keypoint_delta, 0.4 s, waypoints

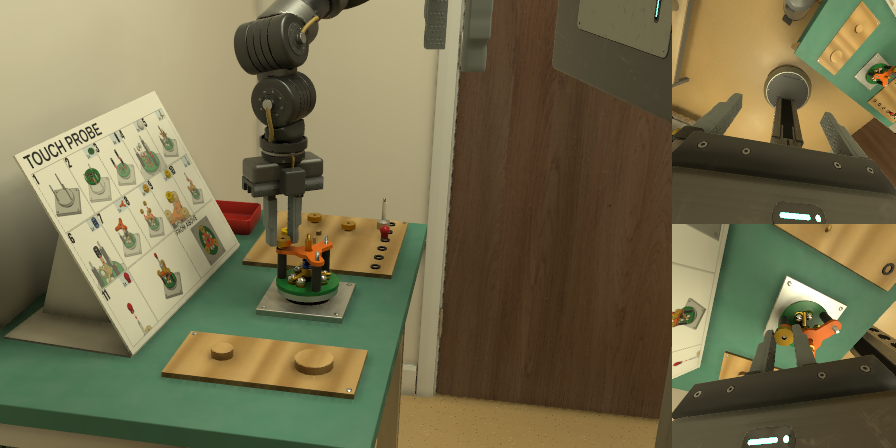R -66 497 1305, 0 100 0, 89 0 45, 24. L 114 140 876, 0 100 0, -18 0 98, 110. Camera 592, 1 34 94, 100 -3 0

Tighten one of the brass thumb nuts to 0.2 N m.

R500500498510501536491500462 L500500499
